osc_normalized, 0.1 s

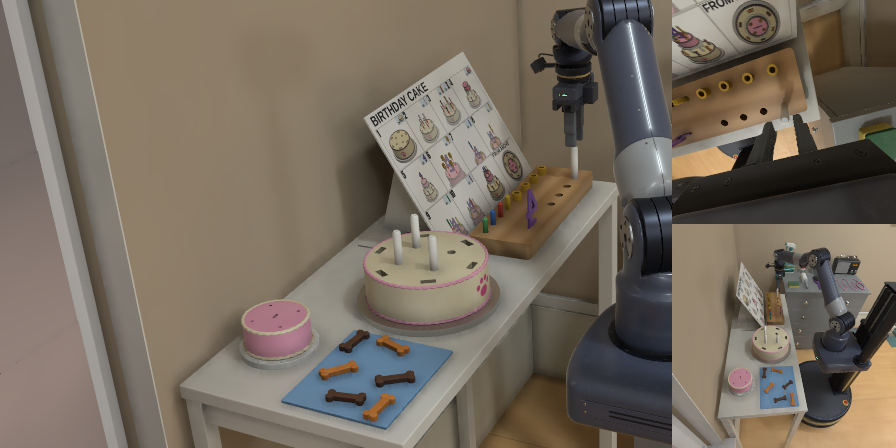R 374 -491 960, 0 0 -100, 0 -100 0, 28. Base. Camera -323 1450 1740, 50 -76 -41, -85 -51 -11

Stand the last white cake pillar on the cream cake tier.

[0.003, -0.003, -0.060, 0.001, 0.001, 0.014, 0.49, 0.000, 0.000, 0.000]
